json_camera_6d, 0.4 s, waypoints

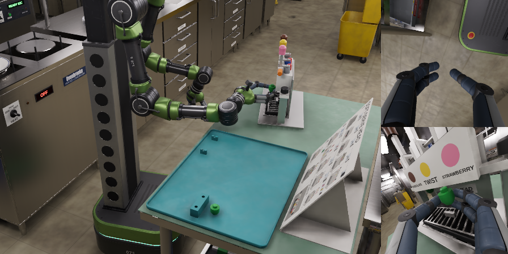R 329 -156 1756, 93 -24 28, 36 70 -61, 19, tips 0 -14 145, 12 24 147, -12 20 145. L 46 -58 2230, 19 86 47, -96 6 27, 20, tips 0 19 145, 12 -18 147, -12 -18 147. Base. Camera 1772, 0 -86 -51
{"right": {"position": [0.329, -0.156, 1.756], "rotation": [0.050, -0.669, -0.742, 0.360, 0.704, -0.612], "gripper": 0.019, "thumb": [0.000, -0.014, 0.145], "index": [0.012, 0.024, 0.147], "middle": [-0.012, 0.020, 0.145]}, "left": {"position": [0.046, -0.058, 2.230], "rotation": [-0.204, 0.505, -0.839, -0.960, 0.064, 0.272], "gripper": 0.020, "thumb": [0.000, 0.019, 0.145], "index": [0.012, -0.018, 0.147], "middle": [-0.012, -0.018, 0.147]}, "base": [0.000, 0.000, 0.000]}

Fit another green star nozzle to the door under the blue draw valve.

{"right": {"position": [0.339, -0.156, 1.771], "rotation": [0.045, -0.668, -0.743, 0.341, 0.709, -0.617], "gripper": 0.004, "thumb": [0.000, -0.008, 0.143], "index": [0.012, 0.013, 0.144], "middle": [-0.012, 0.020, 0.145]}, "left": {"position": [0.046, -0.058, 2.230], "rotation": [-0.204, 0.505, -0.838, -0.960, 0.064, 0.272], "gripper": 0.021, "thumb": [0.000, 0.019, 0.145], "index": [0.012, -0.018, 0.147], "middle": [-0.012, -0.018, 0.147]}, "base": [0.000, 0.000, 0.000]}
